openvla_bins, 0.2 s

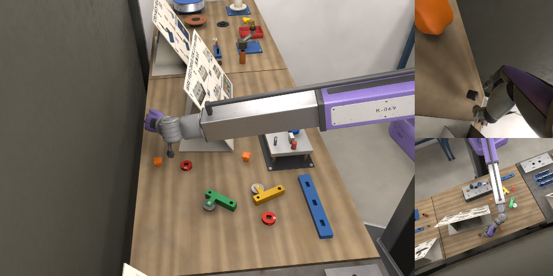R -161 -49 1243, 26 -10 96, -96 -17 24, 25, tips 15 17 122, 15 78 123, 6 36 87, -9 32 78, -18 32 70. Base. Camera 834, -5 -74 -67

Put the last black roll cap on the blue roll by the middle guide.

126 126 135 128 128 128 67 128 128 128 128 128 128 128 128 128 128 128 128 128 128 128 128 128 128
